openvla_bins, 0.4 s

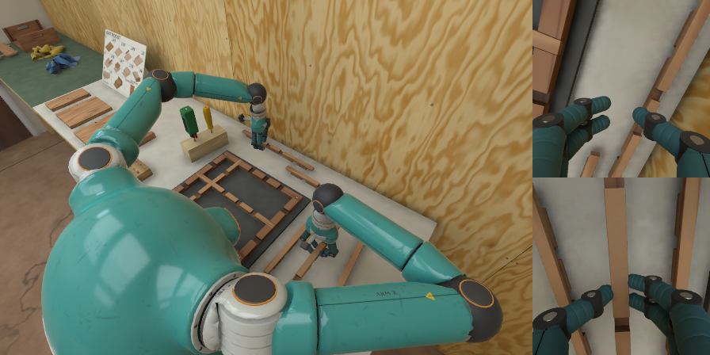R 149 209 792, 3 68 73, -76 -46 46, 12, tips 0 -16 144, 12 13 146, -12 13 146. L -16 -140 1105, 8 60 80, 36 -76 53, 23, tips 0 21 145, 12 -19 146, -12 -20 146. Base. Camera 794, -3 -68 -73

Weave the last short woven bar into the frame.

128 128 128 128 128 128 1 128 128 128 128 128 128 128 128 128 157 116 149 137 169 166 47 128 128 128 128 128 128 128 128 128 128 128 128
